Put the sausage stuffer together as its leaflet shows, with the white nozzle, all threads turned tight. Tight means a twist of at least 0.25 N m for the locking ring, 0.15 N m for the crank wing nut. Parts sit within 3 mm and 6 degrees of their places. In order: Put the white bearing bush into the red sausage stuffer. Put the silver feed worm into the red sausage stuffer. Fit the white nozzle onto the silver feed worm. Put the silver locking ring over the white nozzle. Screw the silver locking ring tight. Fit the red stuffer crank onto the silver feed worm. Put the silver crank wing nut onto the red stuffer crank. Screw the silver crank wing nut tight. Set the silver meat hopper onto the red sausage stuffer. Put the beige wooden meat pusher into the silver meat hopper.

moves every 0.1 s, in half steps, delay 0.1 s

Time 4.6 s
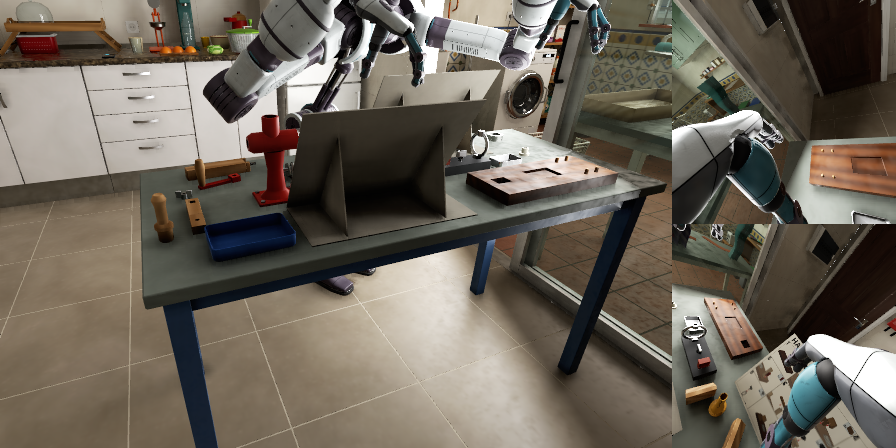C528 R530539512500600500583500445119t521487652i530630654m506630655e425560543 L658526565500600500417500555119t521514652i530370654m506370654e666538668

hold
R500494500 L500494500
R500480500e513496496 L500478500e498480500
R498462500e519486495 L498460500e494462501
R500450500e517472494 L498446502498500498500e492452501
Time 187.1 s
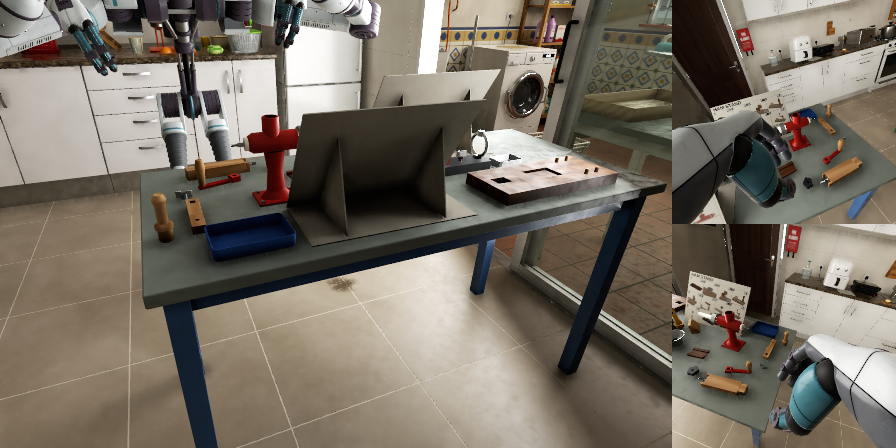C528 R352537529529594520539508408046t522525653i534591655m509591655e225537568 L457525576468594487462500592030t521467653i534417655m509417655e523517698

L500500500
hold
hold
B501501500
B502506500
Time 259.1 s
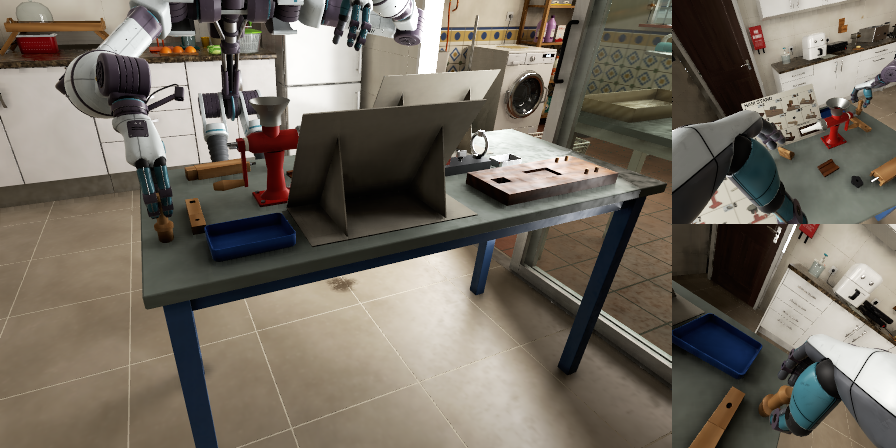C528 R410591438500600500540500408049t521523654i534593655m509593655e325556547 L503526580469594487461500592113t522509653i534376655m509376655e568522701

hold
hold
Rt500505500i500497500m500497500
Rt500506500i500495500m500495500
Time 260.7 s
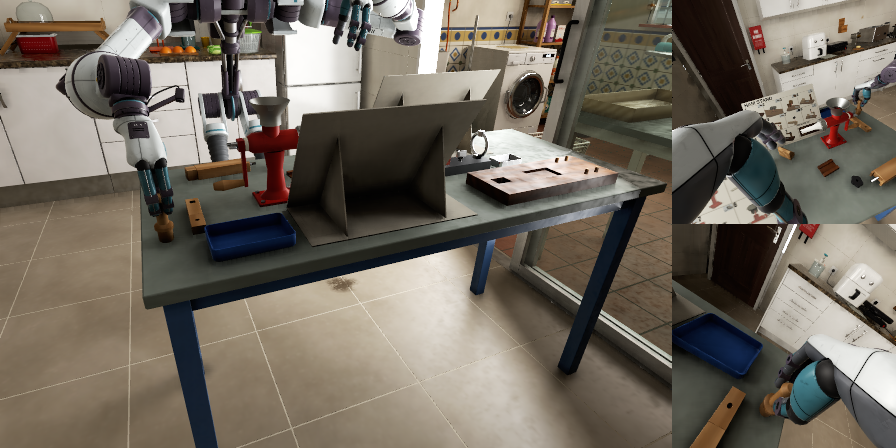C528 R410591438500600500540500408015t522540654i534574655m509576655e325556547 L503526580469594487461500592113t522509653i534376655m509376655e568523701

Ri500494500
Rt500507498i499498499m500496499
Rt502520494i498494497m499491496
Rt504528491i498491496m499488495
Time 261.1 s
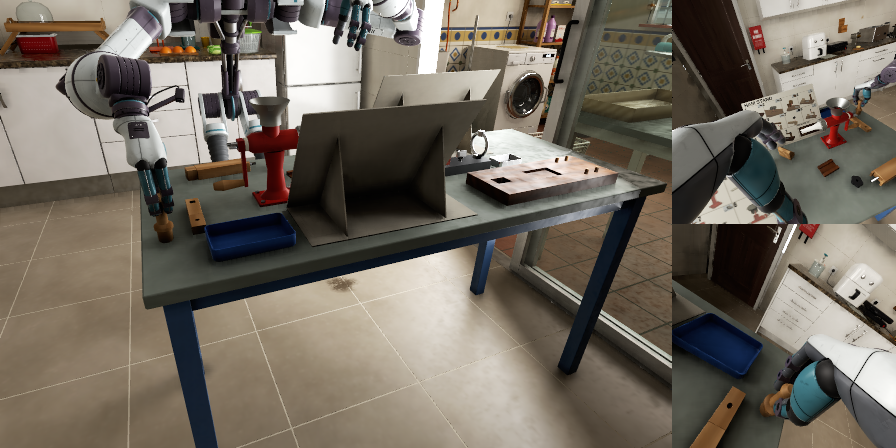C528 R410591438500600500540500408013t521539654i534571655m509576655e325556547 L503526580469594487461500592113t522509653i534376655m509376655e568523701

Rt503526491i498490496m499488495
Ri498489496m499488495
Rm499487494
R498498499
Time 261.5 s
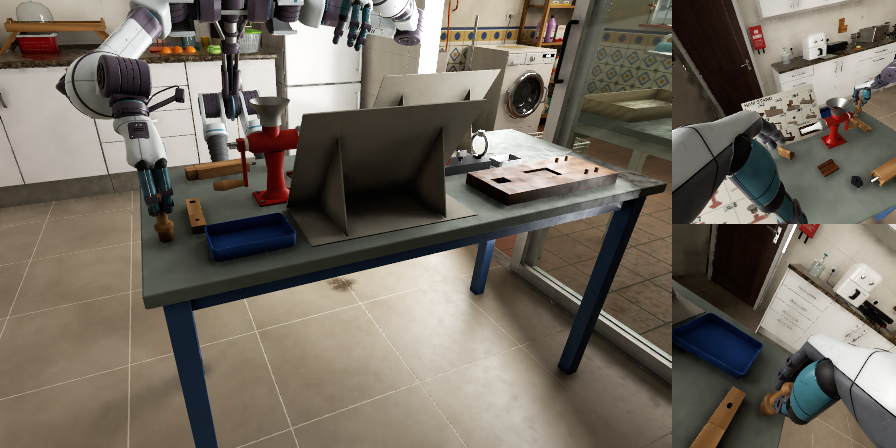C528 R410591438500600500540500408010t522543653i534571654m509576655e325556547 L503526580469594487461500592113t522509653i534376655m509376655e568523701

hold
hold
R499500502
hold
R500496500
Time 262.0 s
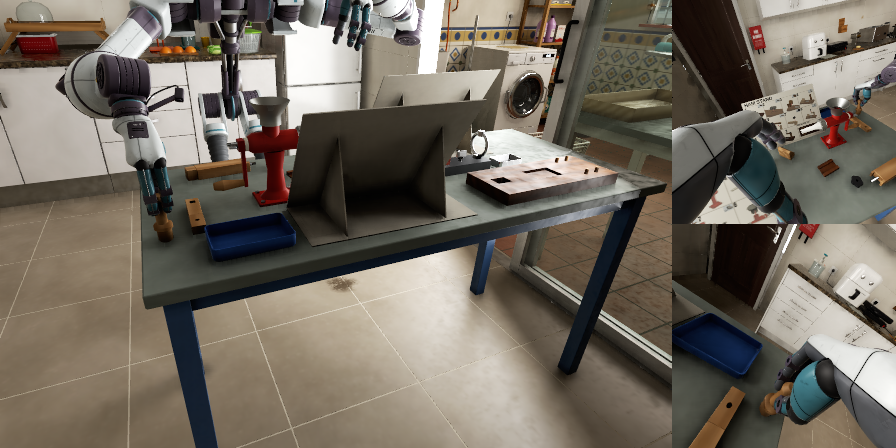C528 R410591438500600500540500408009t522543653i534570654m508575655e325556547 L503526580469594487461500592113t522509653i534376655m509376655e568523701

R501472498
R502446501
R500430500t502525491i497489496m500486494
R499430497
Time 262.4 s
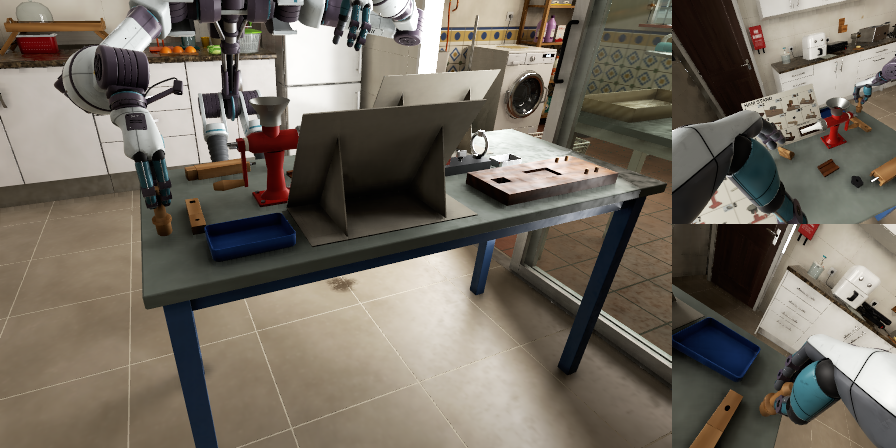C528 R410586438500600500540500408009t522543653i534570654m508575655e325554546 L503526580469594487461500592113t522509653i534376655m509376655e568522701

R499430497
R500434500t502523492
R502432501t501522492i498490496m499487494
R501434503e503468486
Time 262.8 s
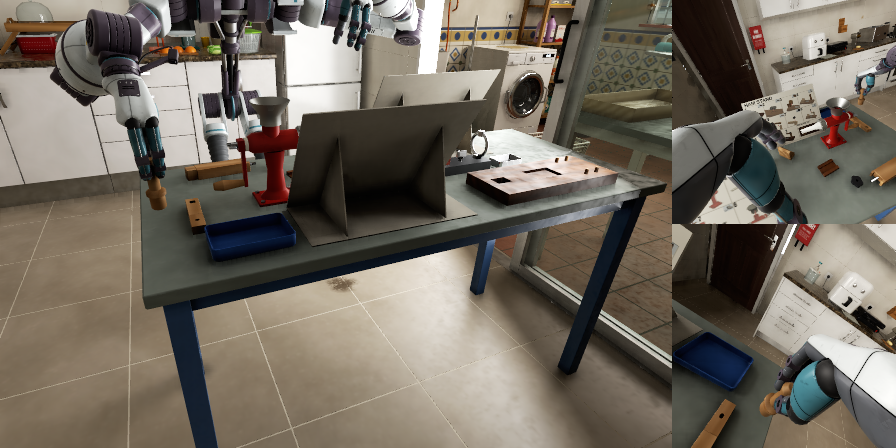C528 R410571438500600500540500408010t522543653i533570654m509575655e325549543 L503526580469594487461500592113t522509653i534376655m509376655e568523701

R501456503e499476491
hold
R500502500
hold
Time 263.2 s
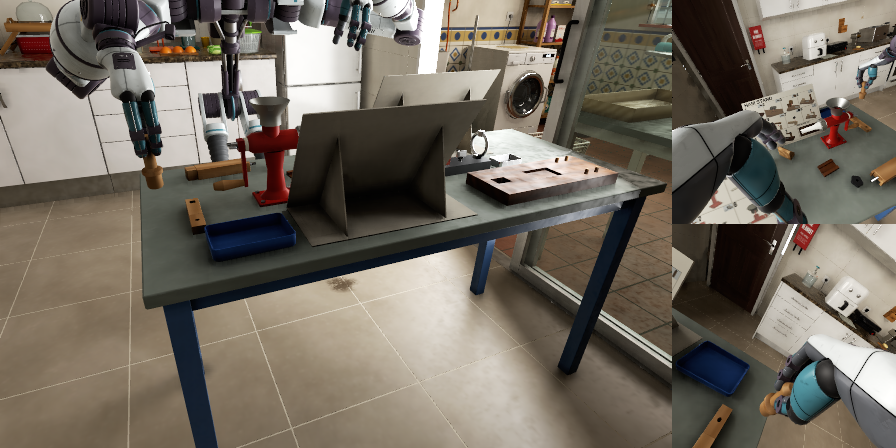C528 R410561438500600500540500408010t522543653i533570654m508575655e326544541 L503526580469594487461500592113t522509653i534376655m509376655e568522701

R503496503500498500500
R527472528500488500500
R551446555500478500500
R567432573502474501500t502525491i498489496m500486494
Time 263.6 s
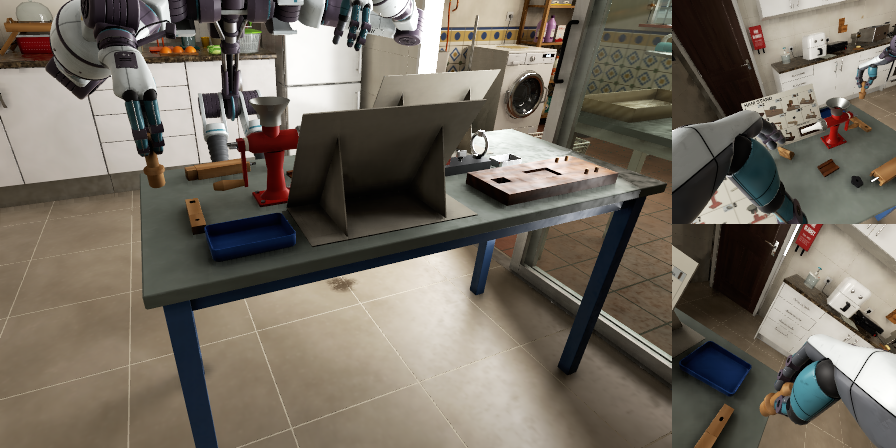C528 R412559440500600500543500410009t522543653i533570654m508575655e326544541 L503526580469594487461500592113t522509653i534376655m509376655e568522701

R570430576502472501500t502529489i498487495m500484493
R570426574503470499500t502532487i497486494m499483492
R568428573503470499500
R567430573503472499500t502531487m499482491e533470484
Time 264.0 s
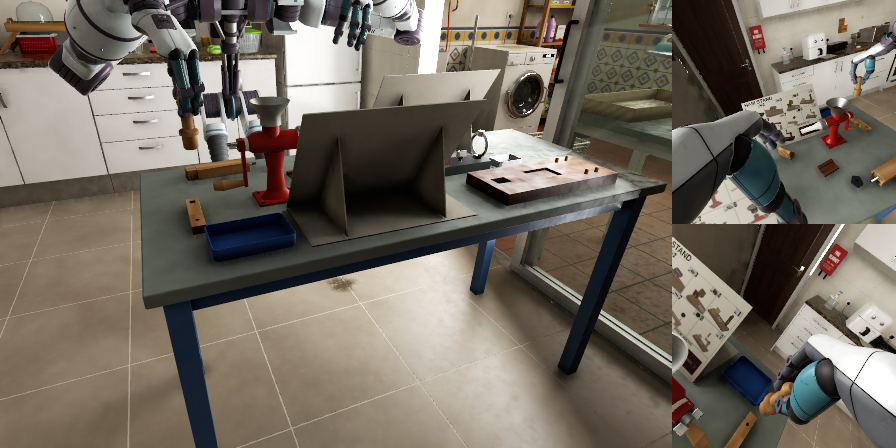C528 R426544456500600500561500420009t522543653i534569654m509576655e330541539 L503526580469594487461500592113t522509653i534376655m509376655e568522701

R567430573504472499500
R568426573504470499500
R570428574503470499500
R570440574502472501500
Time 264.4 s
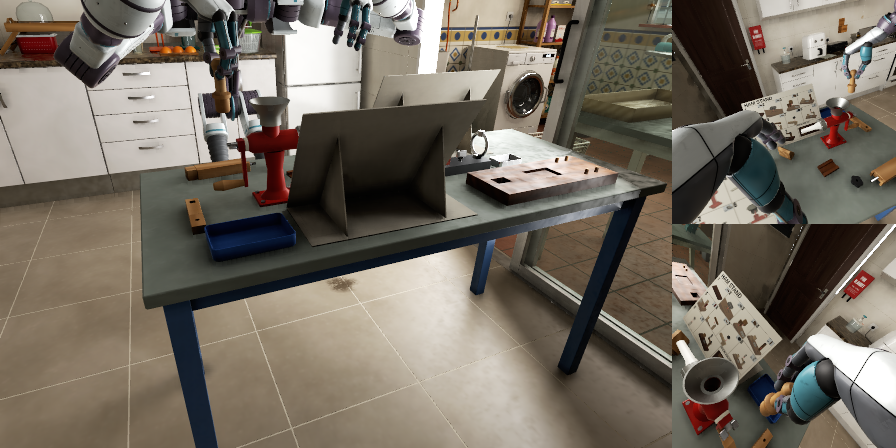C528 R441529472500600501576501435009t521543653i533569654m509576655e338535536 L503526580469594487461500592113t522509653i534376655m509376655e568522701

R568462573502472501500
R565500570503476499500
R554536564503482499500
R533536540502490501500
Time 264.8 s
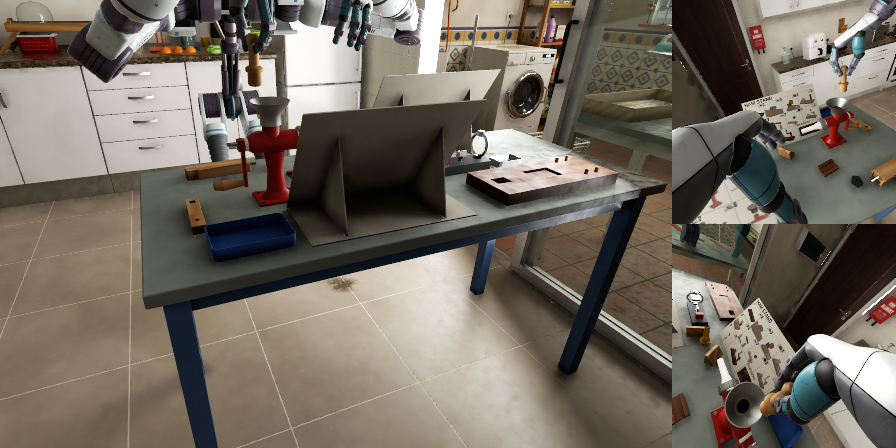C528 R455521487500600502588501452009t521543653i533569654m509576655e348532534 L503526580469594487461500592113t522509653i534376655m509376655e568522701

hold
hold
R500500500t502526490i498490496m499484493
Rt501521493i499492497m499486494
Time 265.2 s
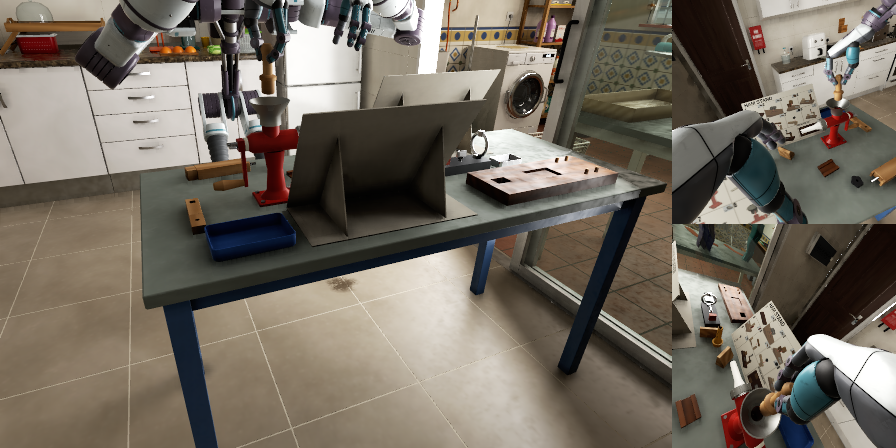C528 R459526492499600502590502456009t521543653i533569654m509576655e350536535 L503526580469594487461500592113t522509653i534376655m509376655e568522701

hold
Ri498492497
R500502500
Rt502523492
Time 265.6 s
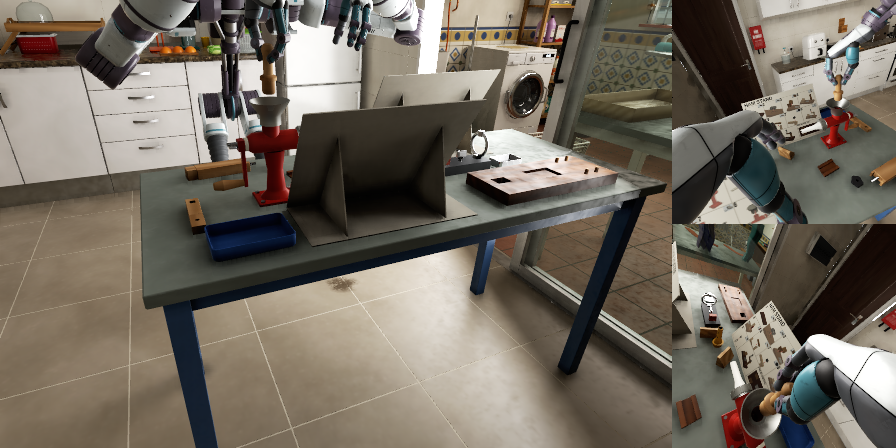C528 R460526493499600503590502456009t521543653i534569654m508576655e350536535 L503526580469594487461500592113t522509653i534376655m509376655e568522701

R500500500
hold
hold
R496498507491500495500
R494502513485500493500
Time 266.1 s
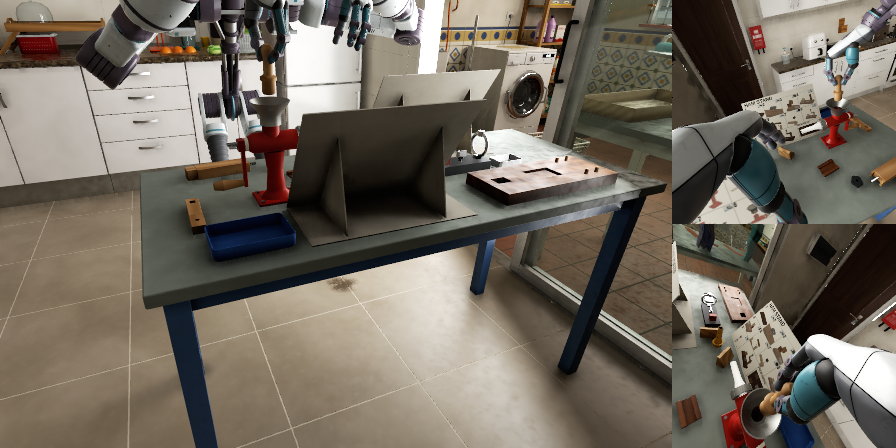C528 R460526493499600503590502456009t521543653i534569654m508576655e350536535 L503526580469594487461500592113t522509653i534376655m509376655e568522701

R496522505499500497500
R503542491513500504500t502524491i498491496m500485493
R510554482520500509500t502526490i498490496m500484492
R512550483520500509500e522498499
